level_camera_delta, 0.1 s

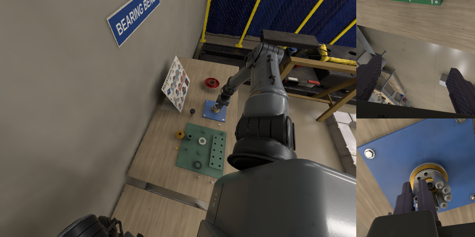R 346 821 575, -2 100 -2, -90 -1 43, 10. L -114 525 -222, 33 76 -56, 52 35 78, 94. Base. Head -66 60. Camera 1764, 0 87 50, 100 0 0

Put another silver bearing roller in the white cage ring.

R500500500500500500515 B500500500 E500500
